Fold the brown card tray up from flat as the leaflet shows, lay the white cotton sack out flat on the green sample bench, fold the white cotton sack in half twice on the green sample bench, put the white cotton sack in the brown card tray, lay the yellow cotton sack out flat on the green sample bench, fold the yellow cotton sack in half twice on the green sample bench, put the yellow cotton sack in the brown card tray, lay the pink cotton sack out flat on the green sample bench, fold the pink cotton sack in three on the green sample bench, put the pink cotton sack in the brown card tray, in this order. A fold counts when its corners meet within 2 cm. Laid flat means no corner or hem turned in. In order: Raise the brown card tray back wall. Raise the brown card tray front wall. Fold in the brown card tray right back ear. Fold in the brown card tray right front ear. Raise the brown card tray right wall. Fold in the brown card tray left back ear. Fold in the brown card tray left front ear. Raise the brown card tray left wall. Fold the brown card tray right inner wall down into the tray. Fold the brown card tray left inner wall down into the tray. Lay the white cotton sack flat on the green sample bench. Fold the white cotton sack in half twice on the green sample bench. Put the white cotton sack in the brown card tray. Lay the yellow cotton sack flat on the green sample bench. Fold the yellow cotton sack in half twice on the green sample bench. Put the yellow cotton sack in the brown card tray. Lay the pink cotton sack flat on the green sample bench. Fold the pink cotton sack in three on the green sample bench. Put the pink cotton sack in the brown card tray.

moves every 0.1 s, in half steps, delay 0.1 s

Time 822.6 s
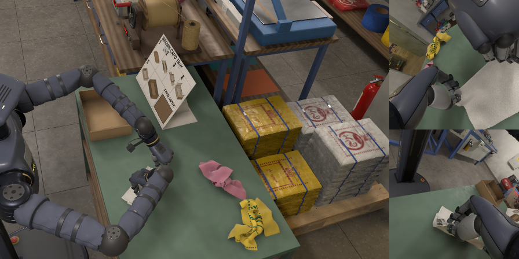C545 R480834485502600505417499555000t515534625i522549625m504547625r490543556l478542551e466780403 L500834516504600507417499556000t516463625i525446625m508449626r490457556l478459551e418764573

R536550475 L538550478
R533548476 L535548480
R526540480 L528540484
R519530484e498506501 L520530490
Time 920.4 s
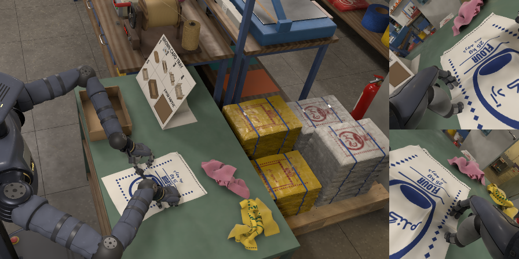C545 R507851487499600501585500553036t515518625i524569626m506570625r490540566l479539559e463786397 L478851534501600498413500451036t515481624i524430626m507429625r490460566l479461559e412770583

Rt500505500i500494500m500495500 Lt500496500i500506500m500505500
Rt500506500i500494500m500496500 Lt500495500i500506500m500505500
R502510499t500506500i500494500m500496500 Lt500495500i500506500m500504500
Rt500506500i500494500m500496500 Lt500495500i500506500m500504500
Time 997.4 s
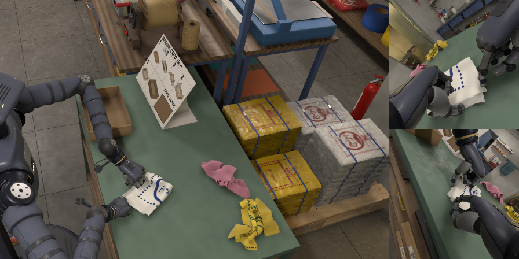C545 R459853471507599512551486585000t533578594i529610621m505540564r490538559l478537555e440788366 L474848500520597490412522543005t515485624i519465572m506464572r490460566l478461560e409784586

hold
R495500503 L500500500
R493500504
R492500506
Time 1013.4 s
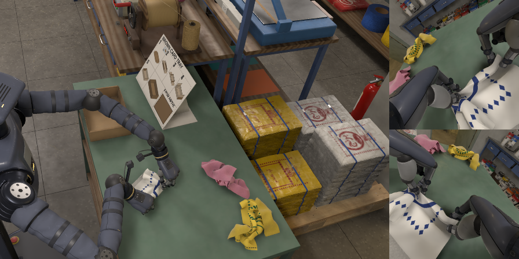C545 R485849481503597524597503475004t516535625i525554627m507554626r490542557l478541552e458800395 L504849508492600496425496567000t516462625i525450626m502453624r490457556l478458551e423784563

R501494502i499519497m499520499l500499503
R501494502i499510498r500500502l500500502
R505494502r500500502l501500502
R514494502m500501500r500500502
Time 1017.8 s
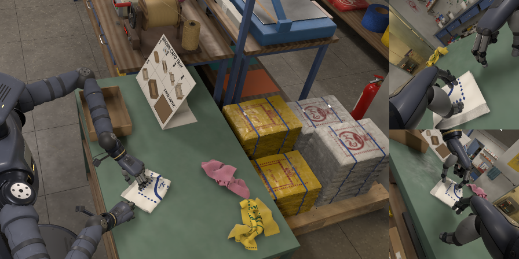C545 R465843462514597522553474581060t534518625i524596624m506590627r490539571l479539561e428779356 L474838498520597489415522547041t515481624i524426625m506425625r490460566l479461560e410775586

Rt498567456i501526483m498544481r493598515l477575523
Rt485542471i500511491m498523485r496576483l484570498
Rt487518488i501507492m499510491r500523488l494540484
Rt493503501i501501499m500497502r501503497l500509493
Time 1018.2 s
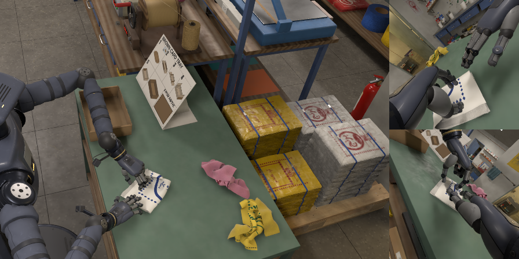C545 R465843462514597522553474581030t564597579i526638603m504646609r482634608l459607598e428779356 L474838499520597489415522547041t515481624i524426625m506425625r490460566l479461560e410775586

R500500500t494494509i502492508m500450520r501476513l501495504
Rt489486514i502477518m501402499r504425508l508457514
Rt481481514i502475518m501405457r507404469l517425490
Rt481485508i501480511m500445442r506430445l517433460
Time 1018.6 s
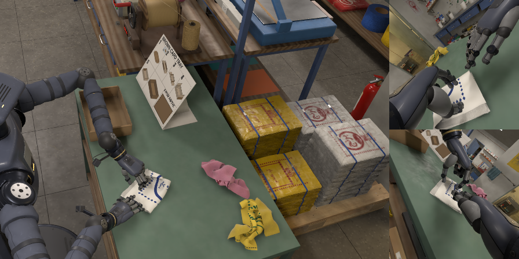C545 R465843462514597522553474581002t553595586i528631609m505594626r484606619l461603599e428779356 L474838499520597489415522547041t515481624i524426625m506425625r490460566l479461560e410775586

Rt487491503i500489505r503476448l515468453
Rt493497500m500499488
Rt498497502m500500494r500501492
Rt499498501m500501495l500500497 Li498505500m498506500
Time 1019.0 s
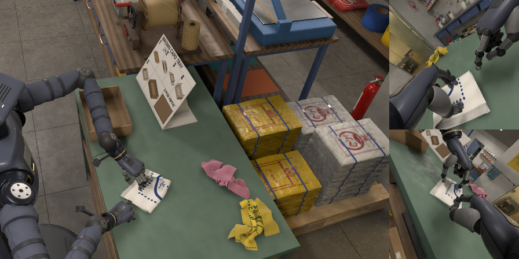C545 R465843462514597522553474581000t534580594i529611621m505539569r490537561l478537558e428779356 L474838498520597489415522547041t515481624i524426625m506425625r490460566l479461560e410775586

Li499504500m497505501
Rt500499500 Li500510498m498509497
Li501510498m500509497
Li500509497m501509496
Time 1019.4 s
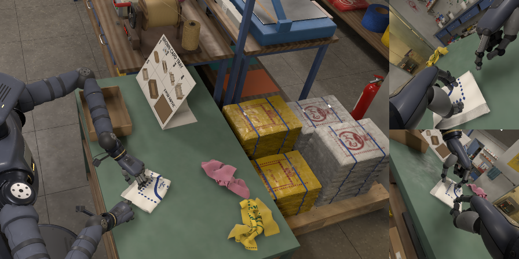C545 R465843462514597522553474581000t533579594i529610621m505540564r490537559l478537555e428779356 L474838499520597489415522547035t515481624i523431625m504432625r490460566l479461560e410775586

Li499509497m501509496
Li499509497m500509496
Li499509496m500508495
Li499509496m500508495
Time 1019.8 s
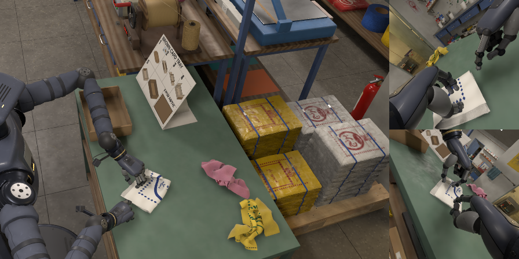C545 R465843462514597522553474581000t533578594i529610621m505540564r490537559l478537555e428779356 L474838499520597489415522547022t515481624i522444621m505444619r490460566l479461560e410775586

Li499508496m500508495
Li499508495m500507494
Li499508495m501507494
Li499508495m501507494
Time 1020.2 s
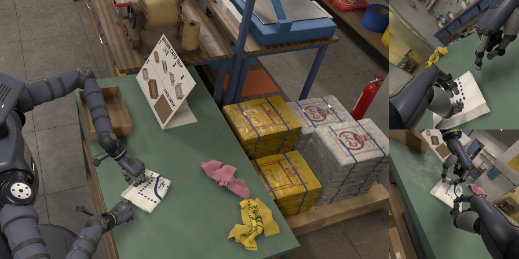C545 R465843462514597522553474581000t533578594i529610621m505540564r490537559l478537555e428779356 L474838499520597489415522547012t515481624i521455616m504454613r490460566l479461560e410775586

R501500502 L499500498i498507494m502506494
R506506508 L494504496i498507494m501506493
R512512514 L490512494i500505495m500506493
R521520523 L484520490i500503496m500505493
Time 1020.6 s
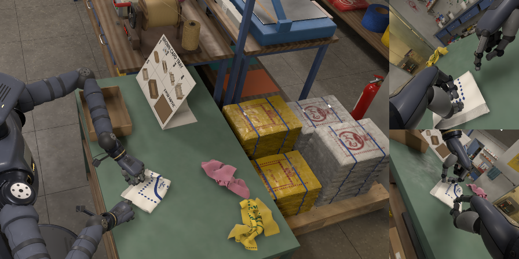C545 R466843462514597522553474581000t533578594i529610621m505540564r490537559l478537555e429780357 L473838498520597489415522547003t515481624i519464608m506462605r490460566l479461560e410775586

R528524528 L478524487m499505493
R529526530499500498500 L478526487i500501497m499505493
R525526528 L480526488i500501497m500504493e502522495
R516524519 L487522491i500501497m500503494e502518495
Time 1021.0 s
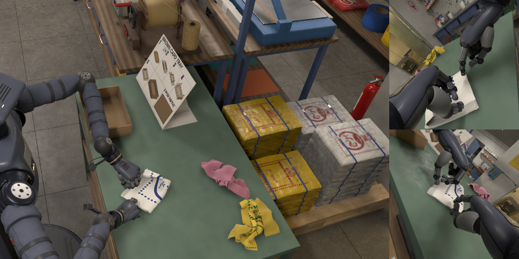C545 R471848468514597522553474581000t533578594i529610621m505540564r490537559l478537555e436785362 L469843496520597489415522547000t515481624i519468604m505469596r490460566l479461560e410781586

R506520508 L493520495500498500500i500501497m500501496e501514497
R501518502 L497516499i500501497m500500496
R500518500 L498514501500500500500i500501497
R500514500 L500510500i500501497m500499497
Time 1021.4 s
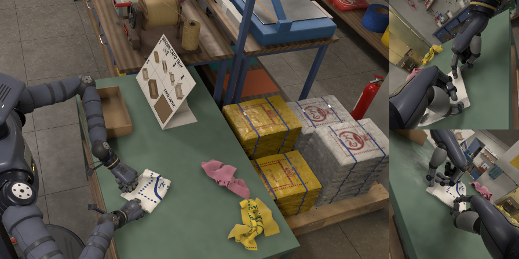C545 R474853470514597522552474581000t533578594i529610621m505540564r490537559l478537555e439788365 L467848494520597489414522547000t515481624i519469600m506471589r490460566l479461560e410784585

R501508502e506496504 L500508500i500500497m500499497
Re505494502 Li500500497m500499497
L503502501i500500497m500499497
L505502497i500500497m500499497
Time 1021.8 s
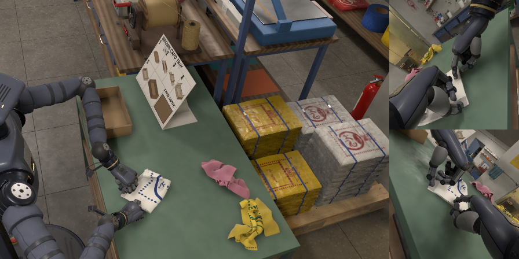C545 R474855471514597522552474581000t533578595i529610621m505540564r490537559l478537555e440789366 L467849494520597489415523547000t515480624i519470596m506470585r490460566l479461560e410785585

L509502495i500500497m500499497
L511504495i500500497m500499497
Ri500499501 L511502495i500500497m500499497
L508502494i500500497m500499497
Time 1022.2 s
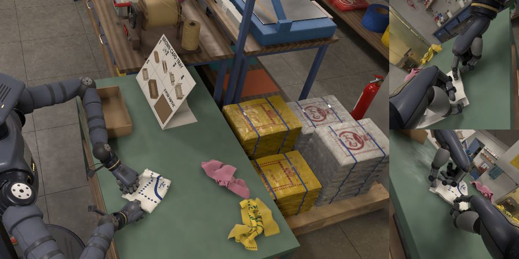C545 R474855471514597522552474581000t533578595i529610621m505540564r490537559l478537555e439789366 L469849494520597489415522547000t515480624i519470591m506469581r490460566l479461560e411785583

L507502496i500500497m500499497
L504502498i500500497m500499497
Ri500498500 Li500500497m500499498
Li500500497m500499498
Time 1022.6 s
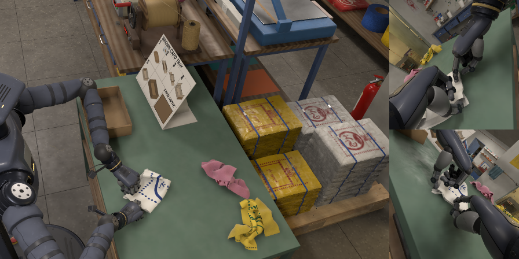C545 R474855471514596522552474581000t533578595i529611621m505540564r490537559l478537555e439789366 L470849493520597489415522547000t515480624i519470587m506467576r490460566l479461560e412785582

Li500500497m500498497
hold
Li500499498m500498498
R500500500 Li500499498
R497490499 Li500499497
R494480496i500498501
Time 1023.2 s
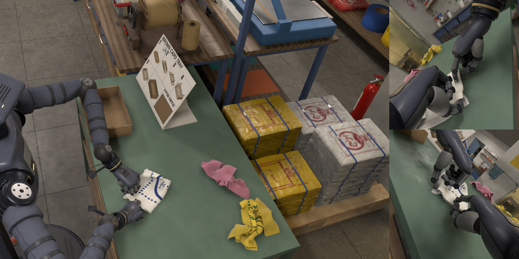C545 R473855471514597522553474581000t533578595i529610621m505540564r490537559l478537555e440789366 L470849493520597489415522547000t515481624i519469582m506464572r490460566l479461560e412785582

R487472497i500499501 Li500499497
R479470504i500501500
R469478514 Li500499498
R461490520 Li500499498
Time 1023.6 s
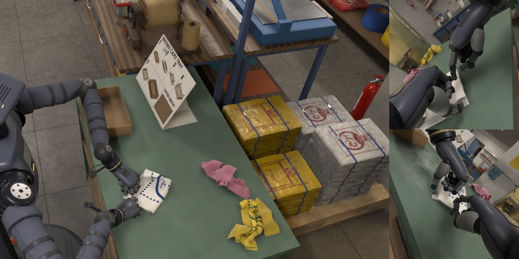C545 R470849471514597522553474581000t533578594i529609622m505540564r490537559l478537555e438786364 L470849492520597489415522547000t515480624i519468579m506464572r490460566l479461560e412785582

R459496521 Li500499498
R463498521 Li500499498
R476506514 Li500499498
R488514508i501502499 Li500499498
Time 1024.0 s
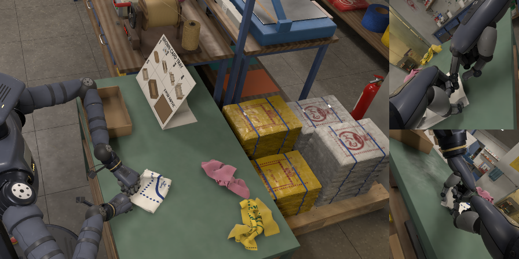C545 R462848475514597522553474581000t533578594i528609622m505540564r490537559l478537555e440789366 L470849493520597489415522547000t515480624i519467576m506464572r490460566l479461560e412785582

R495518503 Li500499498
R498518501i500501500 Li500499498
R501518502 Li500499498
R501518502i500499500
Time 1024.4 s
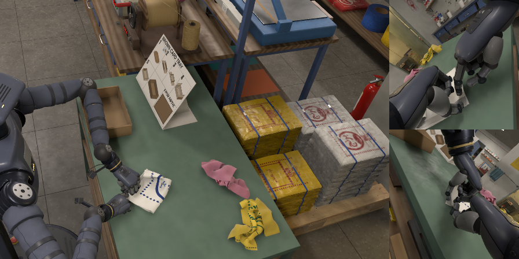C545 R461852476514597522553474581000t533578594i529611621m505540564r490537559l478537555e440792367 L470849493520597489415522547001t515480624i519465573m506464572r490460566l479461560e412785582

R501516502i500499500
R501512502
hold
hold
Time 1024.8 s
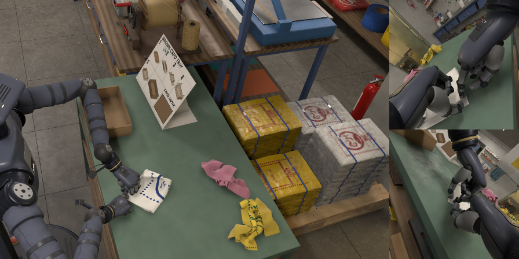C545 R461855476514597522552474581000t533578594i529610621m505540564r490537559l478537555e440793368 L470849493520597489415522547001t515480624i519465572m506464572r490460566l479461560e412785582

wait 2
R497500499
R494500501
R492500502
R493500504
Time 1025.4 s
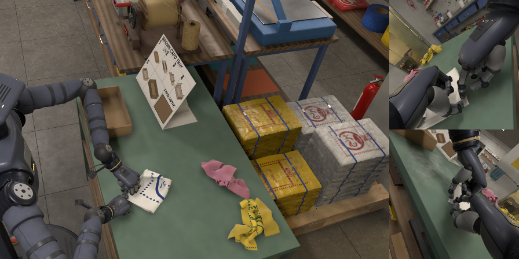C545 R460855476514597522552474581000t533578594i529610621m505540564r490537559l478537555e440794368 L470849493520597489415522547001t515480624i519465572m506464572r490460566l479461560e412785582

R493500504
R495498503
R497490499
R501482497
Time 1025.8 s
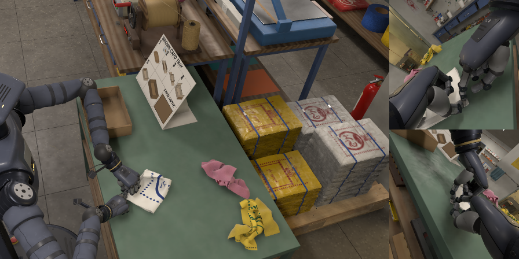C545 R459855477514597522553474581000t533578594i529610621m505540564r490537559l478537555e440794368 L470849493520597489415522547001t515480624i519465572m506464572r490460566l479461560e412785582

R503478492
R505476484
R510472468
R518474455
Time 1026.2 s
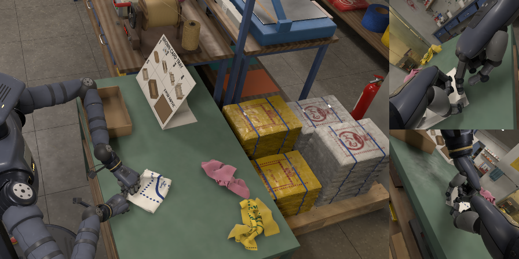C545 R460850474514597522552474581000t533578594i529610621m505540564r490537559l478537555e439791366 L470849493520597489415522547001t515480624i519465572m506464572r490460566l479461560e412785582

R518478457
R515484468
R510492484
hold
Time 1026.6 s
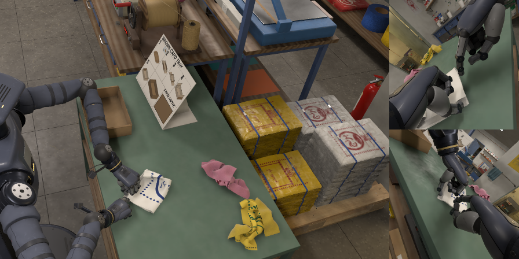C545 R463845466514597522552474581000t533578594i529610621m505540564r490537559l478537555e432783359 L470849492520597489415522547001t515480624i519465572m506464572r490460566l479461560e412785582

hold
hold
hold
R500506509
R502510521
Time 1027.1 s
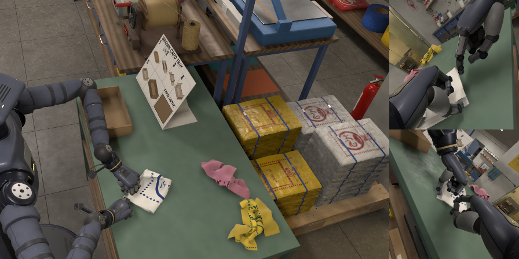C545 R463846466514597522553474581000t533578594i529610621m505540564r490537559l478537555e432783359 L470849493520597489415522547001t515480624i519465572m506464572r490460566l479461560e412785582

R502516535
R503522541
R503522537e532524533
R504522525
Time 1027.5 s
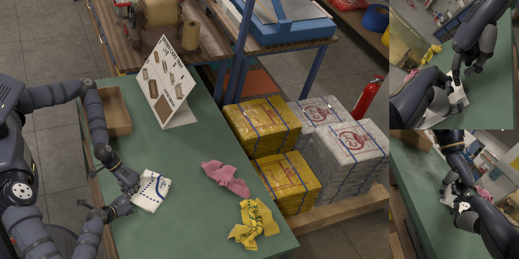C545 R464850473514597522553474581000t533578594i529610621m505540564r490537559l478537555e438788364 L470849493520597489415522547001t515480624i519465572m506464572r490460566l479461560e412785582

R502522513
R499522503
R497518499
R500512500
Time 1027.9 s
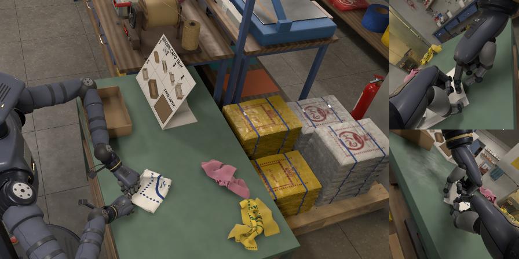C545 R464854476514597522552474581000t533578594i529610621m505540564r490537559l478537555e441792368 L470849493520597489415522547001t515480624i519465572m506464572r490460566l479461560e412785582

R502508499
R501504497
R500502491
R501504484
